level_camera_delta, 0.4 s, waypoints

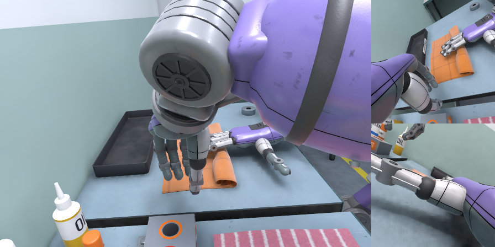R 72 332 445, -44 89 -10, -90 -44 7, 96, tips 123 3 32, 26 139 101, 4 148 107, -17 145 97. L -14 217 290, 0 100 0, 33 0 -94, 24, tips 15 -28 125, 21 -66 125, 4 -66 125, -13 -67 122. Base. Camera 1096, -4 41 91, 100 9 0

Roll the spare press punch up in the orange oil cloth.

R481503500500500500500t500500500i500500500m500501499r500500500 L500500500500499499499t500500499i500500500m500500500r500502500 B500500500
